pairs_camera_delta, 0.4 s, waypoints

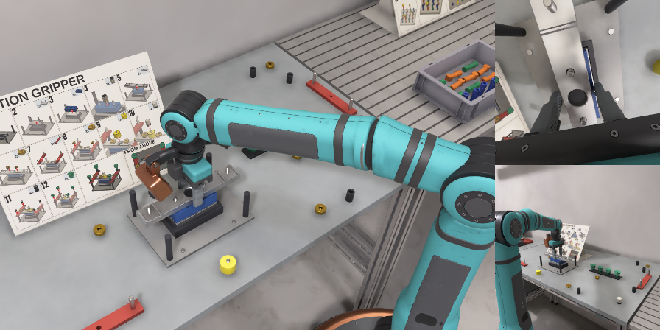R -129 62 1254, -4 70 71, 61 59 -54, 50. Base. Camera 1031, 4 -70 -72

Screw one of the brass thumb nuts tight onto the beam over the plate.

position x=-11 y=-20 z=-26 rotation rx=+0.1 ry=-2.4 rz=-2.6
